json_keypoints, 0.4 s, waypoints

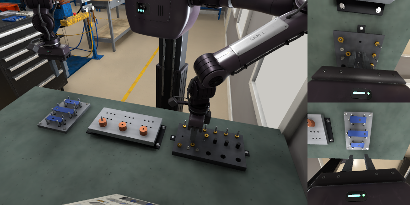R 403 -283 183, 0 0 -100, 34 -94 0, 34. L 332 291 44, 0 0 -100, -97 -23 0, 18. Base. Camera 824 395 571, -69 -38 -61, -49 87 0
{"right": {"points": [403.1, -282.6, 303.3, 393.7, -257.1, 183.3, 412.1, -308.1, 183.3]}, "left": {"points": [331.7, 290.8, 164.2, 313.2, 286.8, 44.2, 350.1, 295.6, 44.2]}, "base": [0.0, 0.0, 0.000]}

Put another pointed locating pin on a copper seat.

{"right": {"points": [403.1, -283.4, 302.9, 393.9, -258.0, 182.9, 412.0, -309.1, 182.9]}, "left": {"points": [332.1, 291.4, 159.9, 313.1, 286.7, 40.0, 350.0, 295.5, 39.9]}, "base": [0.7, -0.1, 0.000]}
